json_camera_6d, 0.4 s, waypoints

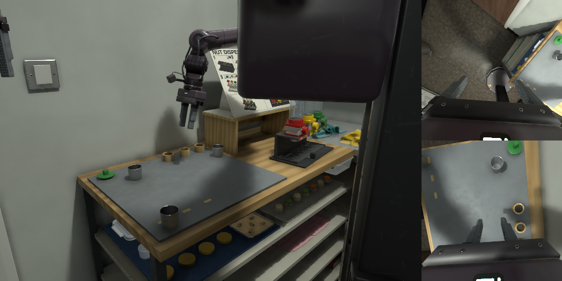R -85 -57 1002, -18 98 13, -64 -21 74, 40. L -365 -102 426, 1 96 29, 34 -28 90, 110. Base. Camera 411, -1 -96 -30
{"right": {"position": [-0.085, -0.057, 1.002], "rotation": [-0.751, -0.050, -0.658, -0.636, -0.214, 0.742], "gripper": 0.040}, "left": {"position": [-0.365, -0.102, 0.426], "rotation": [-0.940, -0.090, 0.330, 0.342, -0.280, 0.897], "gripper": 0.110}, "base": [0.000, 0.000, 0.000]}

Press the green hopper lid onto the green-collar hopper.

{"right": {"position": [-0.220, -0.002, 0.975], "rotation": [-0.954, -0.171, -0.247, -0.192, -0.286, 0.939], "gripper": 0.041}, "left": {"position": [-0.365, -0.102, 0.426], "rotation": [-0.940, -0.089, 0.330, 0.342, -0.281, 0.897], "gripper": 0.110}, "base": [0.000, 0.000, 0.000]}
